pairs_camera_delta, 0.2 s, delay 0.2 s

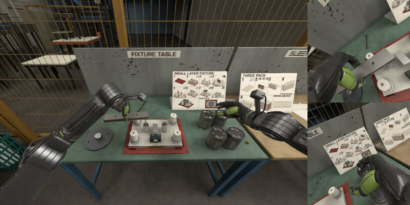R 304 36 534, -61 13 78, 67 -45 59, 63, tips 15 8 124, 24 86 125, 7 86 125, -10 40 66, -21 39 60. L -141 71 575, -2 81 58, 10 58 -81, 34, tips 16 -23 124, 24 -72 125, 6 -72 125, -10 -42 56, -22 -42 51. Base. Camera 583, 0 -80 -60

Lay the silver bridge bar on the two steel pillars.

R: position x=+0 y=+0 z=+0 rotation rx=+0.1 ry=+0.0 rz=-0.1 grip=+1 thumb thumb_x=+0 thumb_y=+0 thumb_z=+0 index index_x=+0 index_y=+0 index_z=+0 middle middle_x=+0 middle_y=+0 middle_z=+0 ring ring_x=+0 ring_y=+0 ring_z=+0 little little_x=+0 little_y=+0 little_z=+0 | L: position x=+96 y=-1 z=+20 rotation rx=-0.1 ry=+2.7 rz=+1.8 grip=-15 thumb thumb_x=+4 thumb_y=-39 thumb_z=-16 index index_x=-2 index_y=+20 index_z=-6 middle middle_x=-1 middle_y=+21 middle_z=-8 ring ring_x=+0 ring_y=+0 ring_z=+0 little little_x=+1 little_y=+1 little_z=+1 | base forward=+0 left=+0 turn_left=+0.0
